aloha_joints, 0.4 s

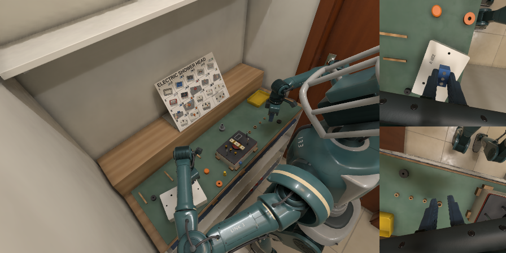R joints 91 61 -91 128 -90 89 -140, 351 -222 150, 0 1 -100, -45 89 1, 20. L joints 86 75 -83 114 -90 93 -57, 397 352 160, 0 0 -100, -100 10 0, 19. Torso joints 384. Base. Camera 48 534 936, 56 -38 -74, -66 -74 -13
[1.497, 1.305, -1.454, 1.981, -1.571, 1.623, -0.991, 0.17, 1.588, 1.072, -1.594, 2.241, -1.565, 1.553, -2.445, 0.19, 0.384, 0.000, 0.000, 0.000]

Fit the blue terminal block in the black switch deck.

[1.598, 0.989, -1.551, 2.024, -1.539, 1.599, -0.603, 0.00, 1.589, 1.386, -1.625, 2.200, -1.591, 1.541, -2.584, 0.19, 0.380, 0.000, 0.000, 0.000]
